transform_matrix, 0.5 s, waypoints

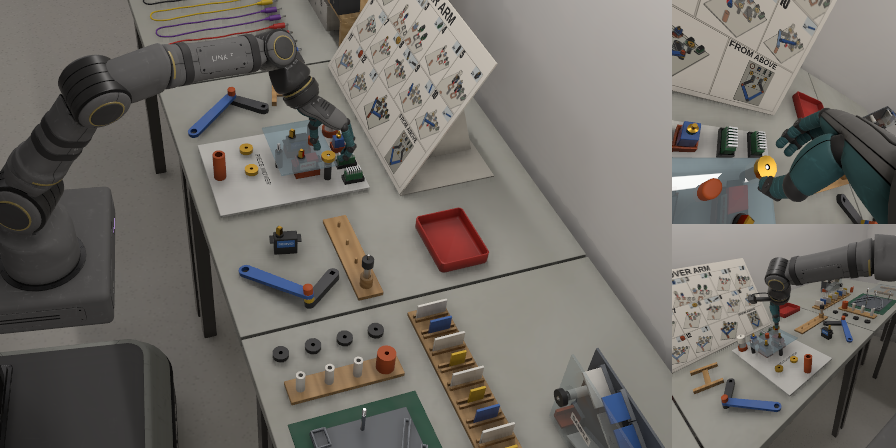R 584 65 81, 0 1 -100, 85 -53 0, 37, tips 12 15 104, 18 64 105, 3 64 105. Camera 353 -1159 1134, 14 69 -71, 99 -16 4
matrix: 0.526 0.850 0.001 0.584 0.850 -0.526 0.009 0.065 0.008 -0.004 -1.000 0.081; gripper: 0.037; thumb: 0.012 0.015 0.104; index: 0.018 0.064 0.105; middle: 0.003 0.064 0.105

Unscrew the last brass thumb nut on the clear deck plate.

matrix: 0.888 0.460 0.004 0.583 0.460 -0.888 -0.004 0.065 0.002 0.005 -1.000 0.074
